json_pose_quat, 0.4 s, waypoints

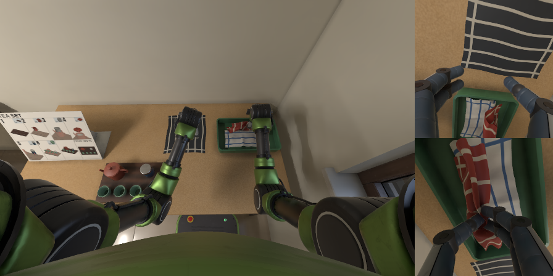R 615 -232 886, 6 -1 -100, -97 21 -6, 0, tips 0 -6 146, 12 4 147, -12 4 147. L 551 80 919, 4 -2 -100, 99 12 4, 60, tips 0 39 146, 12 -38 146, -12 -38 147. Base. Camera 100 1 1655, 48 1 -88, 2 -100 0
{"right": {"position": [0.615, -0.232, 0.886], "rotation": [0.022, -0.626, 0.779, -0.023], "gripper": 0.000, "thumb": [0.000, -0.006, 0.146], "index": [0.012, 0.004, 0.147], "middle": [-0.012, 0.004, 0.147]}, "left": {"position": [0.551, 0.080, 0.919], "rotation": [0.021, 0.664, 0.747, 0.007], "gripper": 0.060, "thumb": [0.000, 0.039, 0.146], "index": [0.012, -0.038, 0.146], "middle": [-0.012, -0.038, 0.147]}, "base": [0.000, 0.000, 0.000]}

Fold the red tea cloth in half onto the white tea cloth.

{"right": {"position": [0.625, -0.230, 0.955], "rotation": [0.007, -0.615, 0.789, -0.007], "thumb": [0.000, 0.026, 0.124], "index": [0.012, -0.020, 0.132], "middle": [-0.012, -0.020, 0.133]}, "left": {"position": [0.543, 0.079, 0.927], "rotation": [0.103, 0.629, 0.768, 0.060], "gripper": 0.052, "thumb": [0.000, 0.035, 0.146], "index": [0.012, -0.035, 0.146], "middle": [-0.012, -0.035, 0.147]}}
